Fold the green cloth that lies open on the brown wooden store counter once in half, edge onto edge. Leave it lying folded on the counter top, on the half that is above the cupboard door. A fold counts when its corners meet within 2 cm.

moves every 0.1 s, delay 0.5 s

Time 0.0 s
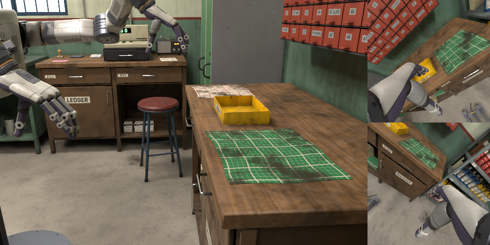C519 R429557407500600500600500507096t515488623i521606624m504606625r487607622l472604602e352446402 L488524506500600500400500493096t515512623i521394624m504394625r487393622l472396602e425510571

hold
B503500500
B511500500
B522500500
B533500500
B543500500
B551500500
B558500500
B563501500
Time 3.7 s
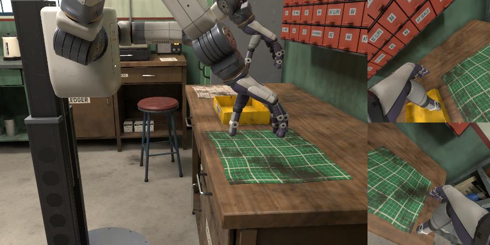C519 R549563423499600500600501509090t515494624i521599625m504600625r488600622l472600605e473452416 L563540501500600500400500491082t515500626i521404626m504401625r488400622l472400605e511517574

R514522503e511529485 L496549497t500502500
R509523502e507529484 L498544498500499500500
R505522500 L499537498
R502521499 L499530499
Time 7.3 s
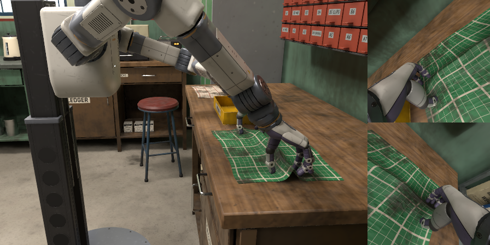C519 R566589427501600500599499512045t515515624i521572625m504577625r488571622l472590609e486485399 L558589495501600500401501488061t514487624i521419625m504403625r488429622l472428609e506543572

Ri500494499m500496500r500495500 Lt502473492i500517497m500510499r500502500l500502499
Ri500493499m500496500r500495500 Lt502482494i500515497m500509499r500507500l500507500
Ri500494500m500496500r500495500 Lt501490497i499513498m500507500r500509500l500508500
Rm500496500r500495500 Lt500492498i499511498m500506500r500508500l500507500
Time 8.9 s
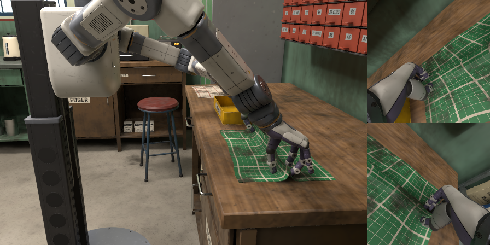C519 R566589427501600500599499512020t515517624i521549625m504555625r488547622l472590609e486485399 L558589495501600500401501488002t517451619i521437625m505431624r488435622l472433609e506543572

Rt501515499i499494498m500499499 Lr500502499
Rt502527495i498489495m500497497l500499500
Rt503536490i498485493m501494496
Rl500499500 Lt501486493r500501500
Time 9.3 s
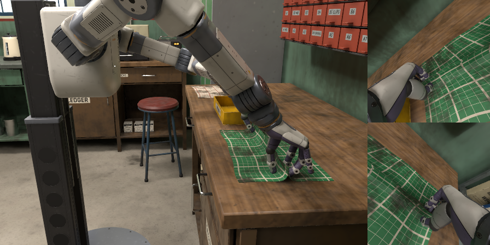C519 R566589427500600500599500512016t515517624i521547625m504549625r488547622l472590609e486485399 L558589495501600500401501488001t517451619i521437625m505433623r488437622l472436609e506543572

Rt503526490m501493497l500498501
Rt503527490m500493497
hold
Rt503527489m499493497l501501500
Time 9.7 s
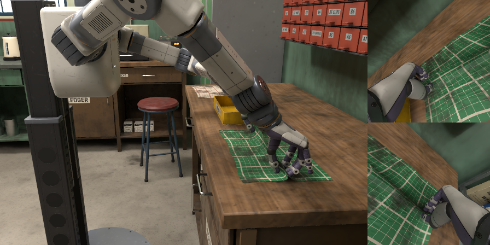C519 R566589427500600500599500512001t515529623i519543623m504546623r488547622l472589609e486485399 L558589495501600500401501488000t517451619i521437625m505434623r488438622l472436609e506543572

Rt503528489
R500500499 L500501500
R500496499 L500498500
R500491500 L500492500i499520493e502493501
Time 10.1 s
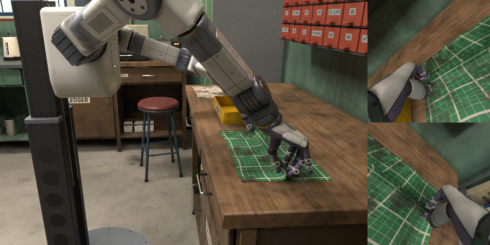C519 R566589427500600500599500512000t516530623i520544623m505545624r488547622l472587610e486485399 L558589495501600500401501488000t517451619i521437625m505434623r488438622l472436609e506543572

R500486500 L500486501l501501500e503490502
R500484500 L500484501t501485492
R500487500e497489504 L499487500
R500492500e497495500 L500492500m500501500
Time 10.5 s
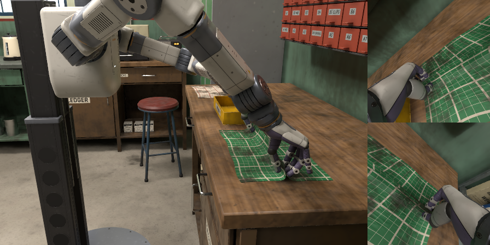C519 R566588426500600500599500512000t516530623i520544623m507545624r488547622l473588610e486484399 L558588495500600500401500488000t517451619i521437626m505434623r488438622l472436609e506542572

Re498498500
R500500499 Lr500501500
hold
Li500521493
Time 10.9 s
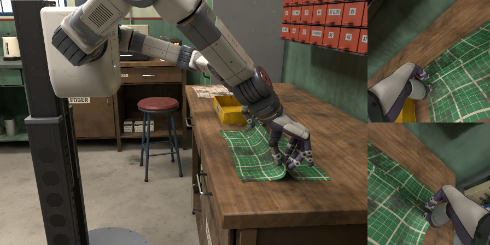C519 R566582427500600500599500512000t516530623i520544623m507545624r488547622l473588610e485478402 L558583495500600500401500488000t517451619i520437626m505434623r488438622l473437609e507539572

Lr500501500
R500499500 L500499500t502484492
R503492500e498496500 L502492500m500501500r500502500l500501500
R507483501e496495499 L506482501500500499500t502483491i500521492
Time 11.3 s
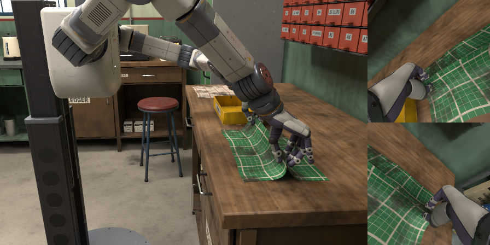C519 R566582427500600500599500512000t516530623i520544623m507545624r488547622l473588610e485478402 L558582495500600500401500488000t517451619i520437626m505434623r488438622l473437609e507539572

R515476501500501499500e495498497 L516475502
R521473501e499503497 L524473502500501500500m500501500l500501500
R526473501500501500500 L530473501t502482491
R529474501 L532474502500501500500e505474491
R530476501500501500500 L532475502500502500500r500501499e505468491
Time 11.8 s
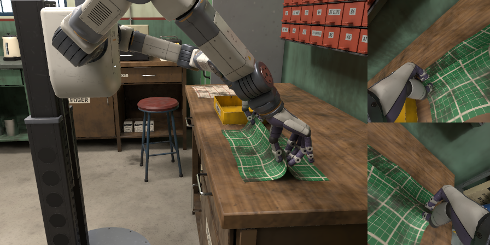C519 R567579427500600500599500512000t516530623i520544623m507545624r488547622l473588610e484477402 L559579495500600500401500488000t517452620i520438626m505435623r487439622l473438609e508537572

R530476502500502500500 L532475502i500522492m500502500r500502499e503463491
R530475502 L533476502e501465486
R529476501500501500500 L533476502499501499500
R525476500500501500500 L529475501500502499500t502482490i500523491l500501500
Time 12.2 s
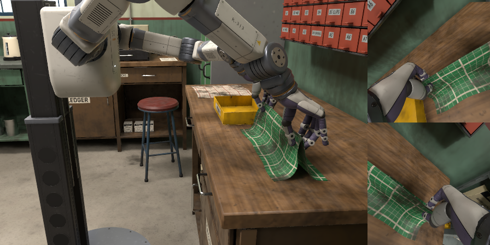C519 R576568427501600500599499510000t516530623i520544623m507545624r488547622l473588610e485478401 L569568496500600500401500489000t517451620i520438626m505435623r487439622l473439609e509528569

R516480500500501499500 L519479500e497484485
R495492499 L497492500
R474507498 L474507499
R463517498500501499500 L463519499499500499500
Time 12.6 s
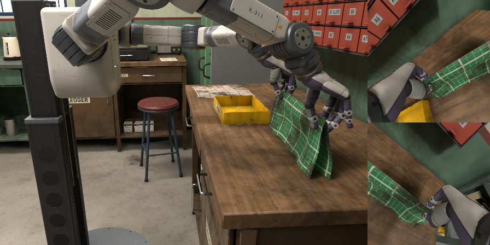C519 R589558428500600500600500508000t516530624i520544623m507545624r488547622l473588610e491481406 L583558497500600500400500491000t517451620i520438627m505435623r487440622l473439609e510514563

R463521499 L464522499
R467524499500500499500 L467525499500500499500
R469526498 L468526498
R468527497e490492498 L468527497
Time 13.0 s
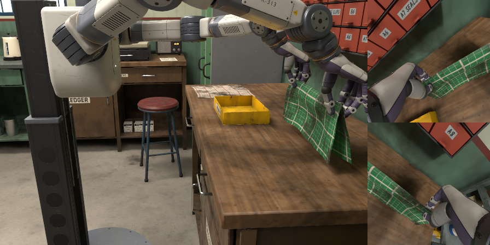C519 R591552428501600500600499507000t516530624i520544623m507545624r488547622l473588610e489479405 L587552497501600500400501493000t517451620i520438627m505435623r487441622l473440609e510512563

R468527498500500500500e491495497 L469526498
R468527499 L469526499500500500500
R468527498500500499500 L469527499500500499500
R468527497 L468527498
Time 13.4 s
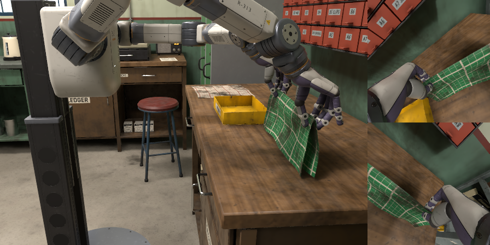C519 R577561427503600500600497507000t516530624i520544623m507545624r488547622l473588610e482475401 L572561496503600500400503493000t517451620i520438627m505435623r487441622l473440609e511518572

R468526497 L468525497
R472520498500500499500 L471520498501500500500
R475516499 L475516500
R480511499 L479512499500500500500
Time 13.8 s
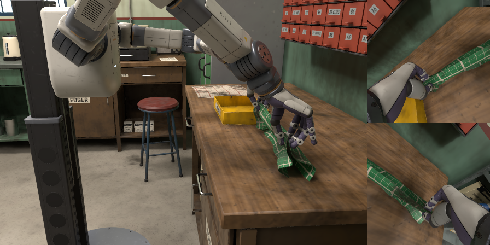C519 R563573427503600500600497507000t516530624i520544623m507545624r488547622l473588610e476477395 L558572495504600499400503493000t517451620i520438627m505435623r487441622l473440609e510525575

R484507499 L484507499
R491503500 L491504499500500500500
hold
hold
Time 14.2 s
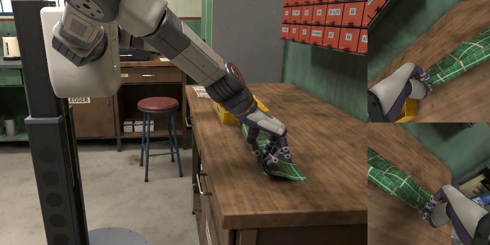C519 R550582425505600500600495506000t516530624i520544623m507545624r488547622l473588610e466489384 L545582494505600500400505493000t517451620i520438627m505436623r487441622l473440609e509531576

hold
hold
R498500499 L498500500t502482491
R496500499t501520494i500496498m498500499r499507501l499502499 L496500500501500500500t501492496i501515495m500498500r500497501l499496501
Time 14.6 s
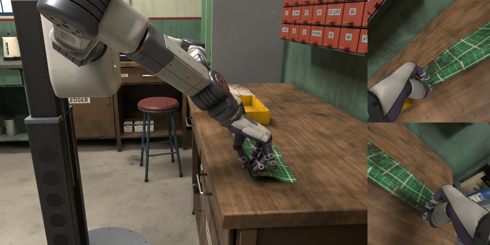C519 R544585425505600500600495506000t516530624i520544623m507545624r488547622l473588610e462493382 L540585494505600500400505493000t517451620i520438627m505436623r487441622l473440609e508533576

R495500500t500502499i501516503m498516502r497521501l500495501 L495500500t499514502i501498498m499491501r500488501l499488501
R495500500501499500500t499486501i501530503m498528502r499526501l500495500 L495500500t498531504i501486499m499486502r500483500l500482500
R495500500t499481501i500532501m498527501r499523499l501496500 L495500500t498534504i500483499m500488502
R495499499500500501500t499484501i500520499m499515499r501510499l500501499 L494499500500500501500t499523502i500485500r500491499l501490499
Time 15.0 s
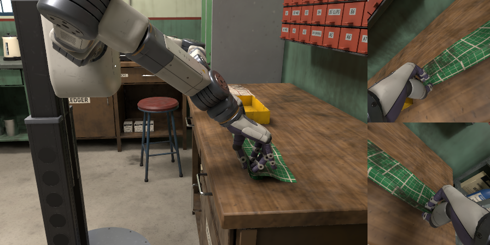C519 R545585425505600500600495507000t516530624i520544623m507545624r488547622l473588610e462492382 L540585494505600500400505493000t517451620i520438627m505436623r487441622l473440609e508533576

R492498499i500509499m499510499r501504499l500503498 L492498499500500502500t500509500i500494500m500498500e501496500
R490497500500500503500r501505500l499504498 L491497499500500503500
R487497500500500504500l499504498 L488496499500500504500r500499500
R486497499499500505500m500501500l499504498 L485497499499500505500
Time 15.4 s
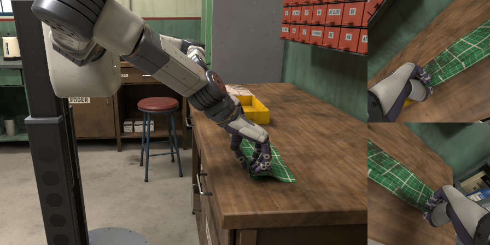C519 R543585425505600501600495507026t515525624i521565627m505565626r486569623l473580611e459493380 L538585494505600501400505493029t516471624i521430626m504425625r487427622l472425610e508533575

R485499499500500505500l499504498 L484500499499500505500
R486502499500500504500l499504498 L486502499500500504500
R489507499500500503500l499503498 L489507499500500503500
R493511499 L493511500500500502500
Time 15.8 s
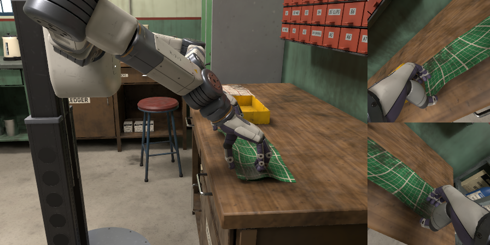C519 R539584425502600501600498507050t515514624i521579625m504579625r487578622l474578612e457491380 L534584494502600501400502493050t515486624i521420625m504421625r487421622l473418609e509532575

R497511500500500501500l499502498 L497511501
R499509499 L499508501
R500505497e503499501 L500505503
R500502496e502496502 L500503504
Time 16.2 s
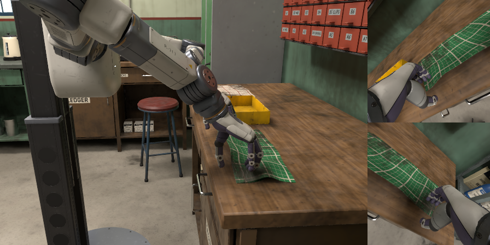C519 R533584424496600500600504507051t515514624i521579626m504580625r487580622l473579612e455489381 L528584493496600500400496493050t515486624i521420626m504421625r487420622l473418609e508534575

R500502495e500496501 L500503505
R501502494i499500500e500498501 L500502505
R501498494e500494502 L500498505i499500500
R500491495e499488504 L501491504m500499500
